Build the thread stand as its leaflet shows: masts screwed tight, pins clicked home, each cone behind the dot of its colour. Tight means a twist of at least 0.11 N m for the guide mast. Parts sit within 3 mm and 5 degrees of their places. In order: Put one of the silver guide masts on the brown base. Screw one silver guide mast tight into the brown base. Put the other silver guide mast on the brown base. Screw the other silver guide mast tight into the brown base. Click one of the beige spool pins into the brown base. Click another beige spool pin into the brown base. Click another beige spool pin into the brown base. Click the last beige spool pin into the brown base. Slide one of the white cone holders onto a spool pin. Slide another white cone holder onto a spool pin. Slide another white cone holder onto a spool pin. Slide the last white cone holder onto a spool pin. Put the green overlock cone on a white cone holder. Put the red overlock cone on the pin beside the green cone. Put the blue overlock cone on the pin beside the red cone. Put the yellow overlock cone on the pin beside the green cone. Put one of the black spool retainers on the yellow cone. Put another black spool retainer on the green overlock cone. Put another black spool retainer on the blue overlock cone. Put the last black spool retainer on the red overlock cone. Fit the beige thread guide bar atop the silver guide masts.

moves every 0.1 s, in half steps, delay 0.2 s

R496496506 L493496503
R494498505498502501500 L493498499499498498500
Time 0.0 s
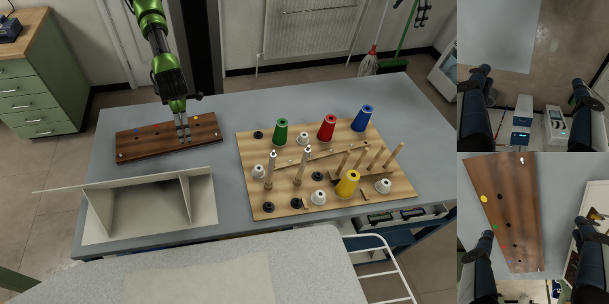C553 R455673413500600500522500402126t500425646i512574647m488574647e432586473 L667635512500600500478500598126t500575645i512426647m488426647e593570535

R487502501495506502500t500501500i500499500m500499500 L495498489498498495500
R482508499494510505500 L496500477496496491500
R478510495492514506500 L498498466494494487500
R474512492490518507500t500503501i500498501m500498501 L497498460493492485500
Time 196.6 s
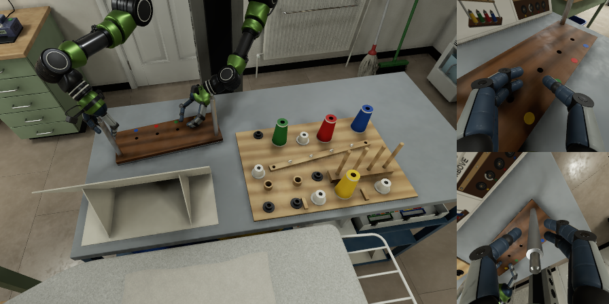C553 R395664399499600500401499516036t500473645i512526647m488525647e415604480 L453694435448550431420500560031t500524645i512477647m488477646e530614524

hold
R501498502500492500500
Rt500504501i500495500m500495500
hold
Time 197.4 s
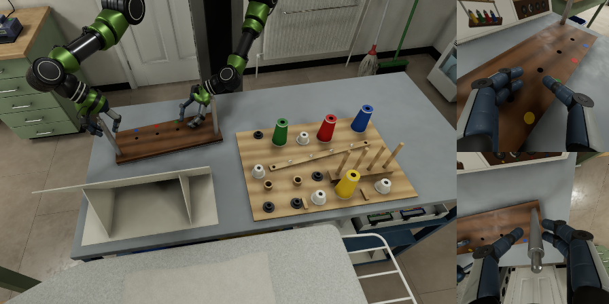C553 R396663399500600500401500487025t500478646i512520647m488520647e414601475 L453694435448550431420500560030t500524645i512477647m488477647e530614524

Rt500505500i500495500m500495500
Rt500506500i500495500m500495500
Rt500506500i500495500m500495500
Rt500506500i500499500m500494500
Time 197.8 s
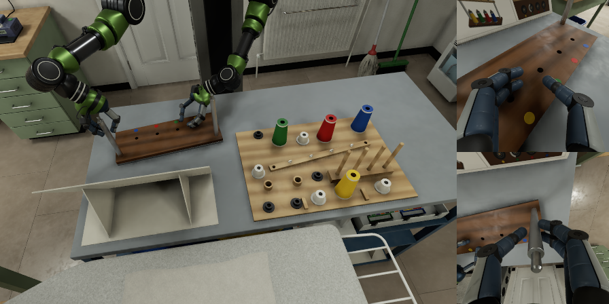C553 R396663399500600500401500487015t500483646i512515647m488515647e414601476 L453694435448550431420500560030t500524645i512477647m488477647e530614524

Rt500501499i500498499m500498499
Rt500510495i500491496m500492496
Rt500517491i500485494m500487494
Rt500517491i500485494m500486494
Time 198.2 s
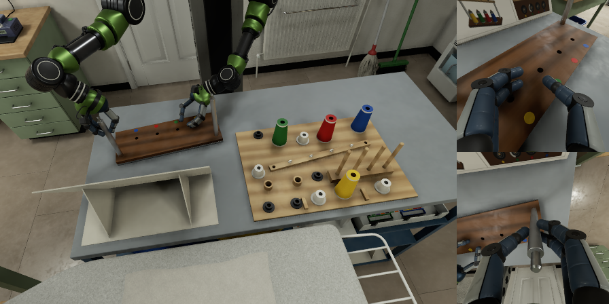C553 R396663399500600500401500487009t500487645i512514647m488512647e414601476 L453694435448550431420500560030t500524645i512477647m488477647e530614524

R503498501500518500500t500516492 Lm500495501
R502498499500550500500m500488495
R500498500500582500500
R500498500500600500500
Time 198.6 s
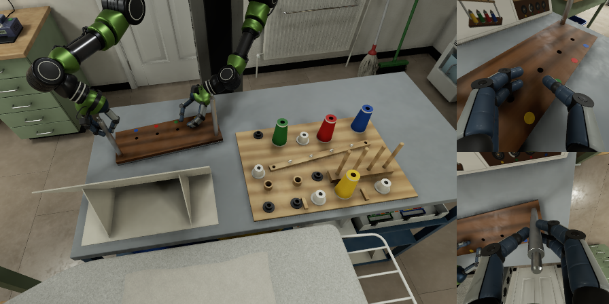C553 R396664399500600500400500496006t500488644i512513646m488510646e414602477 L453694435448550431420500560030t500524645i512477647m488477646e530614524

R500498500498606501500t500517492i500485494
R500498500498606501500t500519491i500484493m500486494
R500498500497606499500t500521489i500482492m500484493
R500498500497606499500t500522488i500481491m500484492
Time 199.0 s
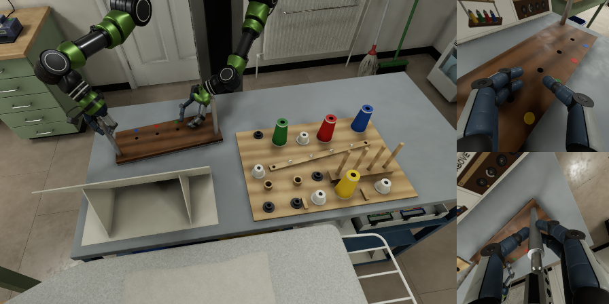C553 R396664399500600500418499558006t500488644i512512646m488510646e418608486 L453694435448550431420500560030t500524645i512477647m488477646e530614524

R498498501498606501500
R498498501498606501500
R499498503498606501500
R499498503498606501500
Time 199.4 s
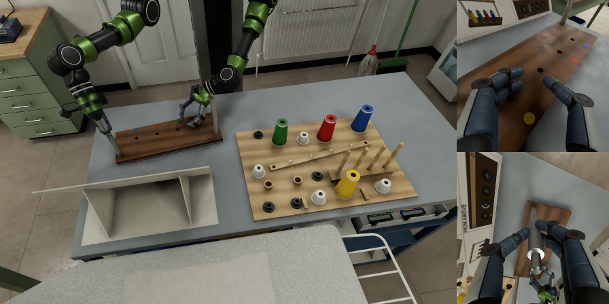C553 R395664398500600500466500594005t500488644i512512646m488509646e423612493 L453694435448550431420500560030t500524645i512477647m488477646e530614524

R499498503498588501500t500512495i500490497m500492497
R499498503498556501500t500501500i500500501m500500501
Rt500498500i500501500m500502500 Lm500495502
Rt500498500i500503500m500503500
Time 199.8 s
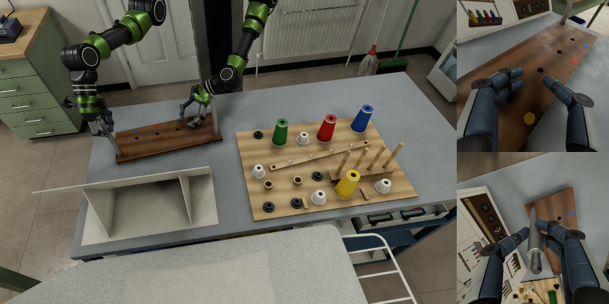C553 R395664398501600499510501600007t500487645i512513647m488510646e426614497 L453694435448550431420500560031t500524645i512477647m488477646e530614524

Rt500497499i500504499m500504499 Lm500496502
R499498503501500502500t500492500i500509500m500510500
R501498502t500486500i500512500m500516500
Rt500490501i500509501m500513501
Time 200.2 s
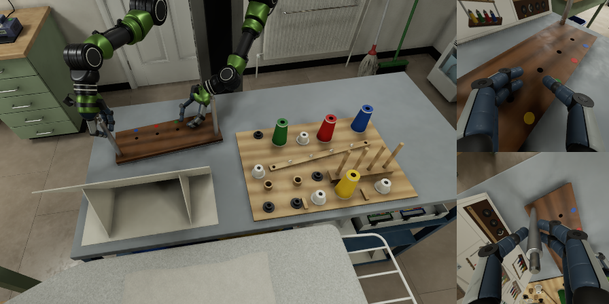C553 R395664398500600499513501599016t500483645i512517646m488515646e426614497 L453694435448550431420500560031t500524645i512477647m488477647e530614524

Ri500505500m500507500
Rm500501500
R501498502500478500500
R503498503500440500500
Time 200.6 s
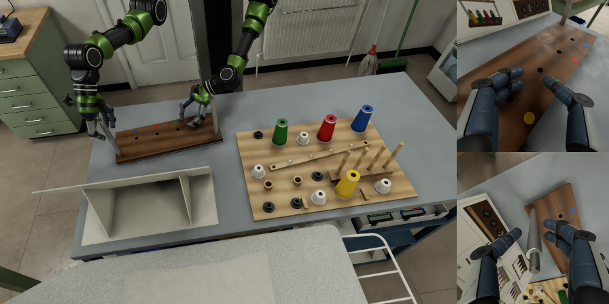C553 R395664398500600499513501599036t500473645i512526646m488526646e426614497 L453694435448550431420500560030t500524645i512477647m488477647e530614524

R503498503500402500500
R505498502500380500500
R503498501500374500500
R503498501500372500500
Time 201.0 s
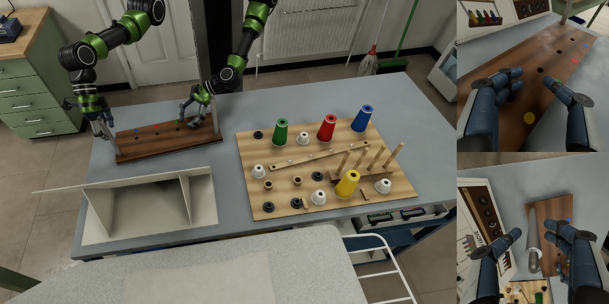C553 R395664399499600500470500595036t500473646i512526646m488526646e424613495 L453694435448550431420500560031t500524645i512477647m488477647e530614524

R503498503499372498500
R503498503499372498500
R502496504501372497500
R503498503502372499500
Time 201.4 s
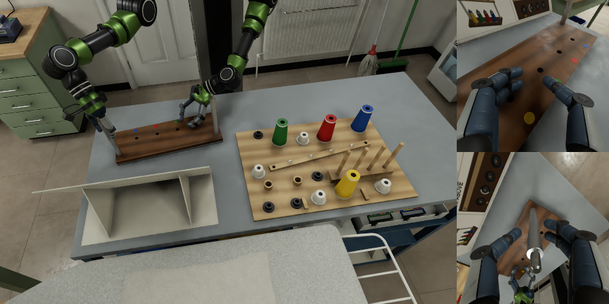C553 R395664399499600499409499542036t500473646i512526646m488526646e418608486 L453694435448550431420500560030t500524645i512477647m488477647e530614524

R503496503502394499500
R503496503502434499500
hold
R501498502500492500500
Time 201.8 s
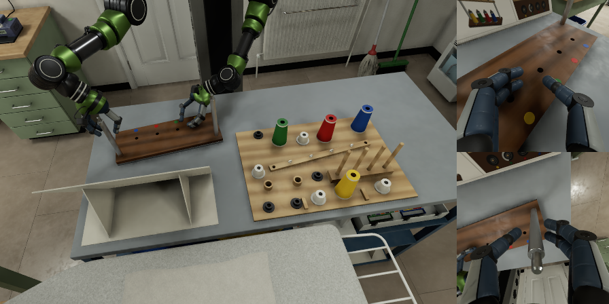C553 R396664399500600500401500489036t500473646i512526646m488526646e414601476 L453694435448550431420500560030t500524645i512477647m488477647e530614524

Rt500505500i500495500m500496500
hold
Rt500505500m500496500
Rt500505500i500495500m500496500
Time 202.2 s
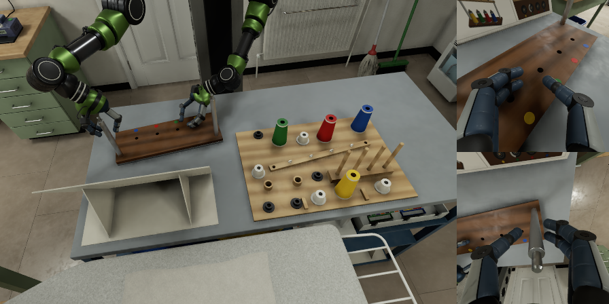C553 R396664399500600500401500487030t500476646i512523646m488523646e414601476 L453694435448550431420500560030t500524645i512477647m488477647e530614524

Rt500505500i500495500m500496500
Rt500505500m500496500
Rt500505500i500495500m500496500
Rt500505500i500495500m500496500
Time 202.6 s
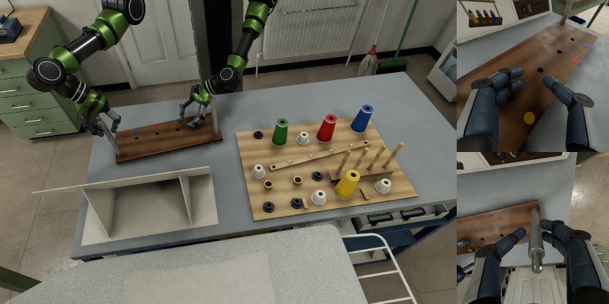C553 R396664399500600500401500487019t500482646i512518646m488519646e414601476 L453694435448550431420500560030t500524645i512477647m488477647e530614524

Rt500505500m500496500
Rt500505500i500501500m500496500
Rt500501500i500501500m500496501
Rm500496501
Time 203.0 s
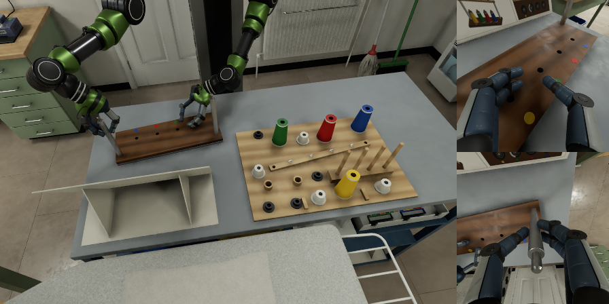C553 R396664399500600500401500487011t500487646i512515647m488515646e414601476 L453694435448550431420500560030t500524645i512477647m488477647e530614524

R501498502500518500500t500506498i500495499m500497499
R503498501500550500500t500515493i500488495m500491495
R502498499500582500500t500519490i500485494m500488493
R500498500500598500500t500518491
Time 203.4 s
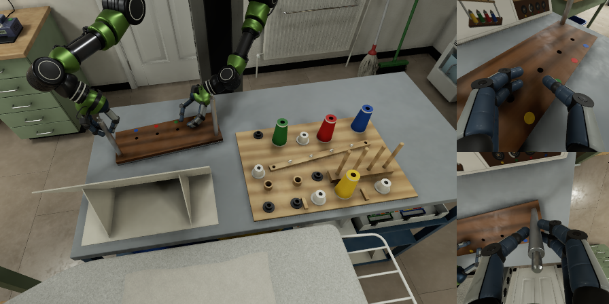C553 R396664399500600500400500502007t500489645i512514646m488512646e414602477 L453694435448550431420500560030t500524645i512477647m488477647e530614524

R497496499499604498500t500518491i500486494m500487494
R498496501497606499500t500520490i500484494m500486494 Lm500495501
R498496501498608501500t500522488i500482492m500484493
R498496501498608501500t500523487i500481492m500484493
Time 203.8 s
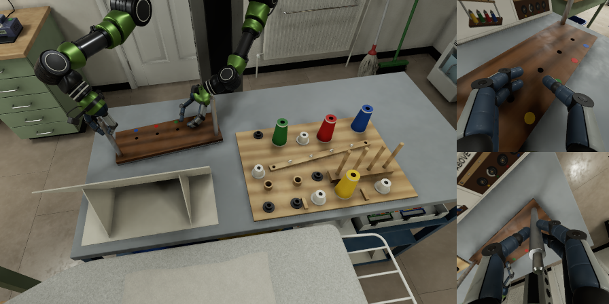C553 R396664399500600500414500551006t500489645i512514646m488512645e418608486 L453694435448550431420500560030t500524645i512477647m488477647e530614524

R498496501498608501500
R497496503498606501500
R497496503498606501500
R497496503498606501500
